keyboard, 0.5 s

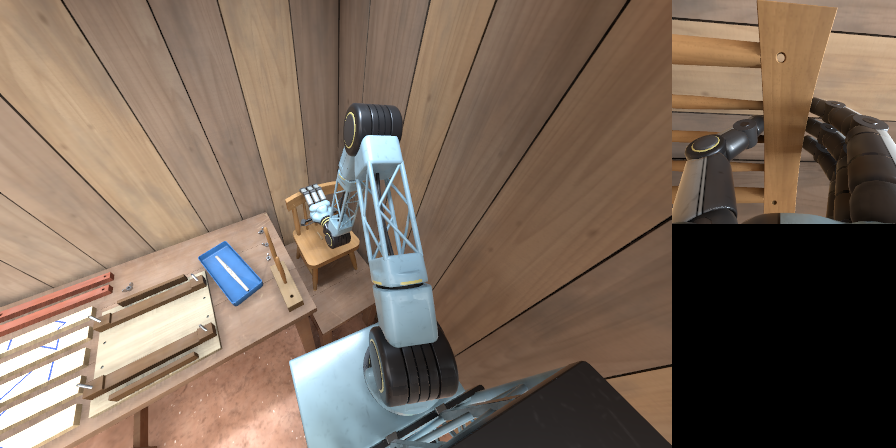R -127 685 818, -48 -3 88, 0 -100 -3, 50, tips 0 -36 175, 30 37 178, 0 37 178, -30 37 178. Camera 1162, 0 73 68, 100 0 0

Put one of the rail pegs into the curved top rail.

> z103 thumb 0 -66 1 index 0 79 -16 middle 0 58 -1 ring 0 79 -16
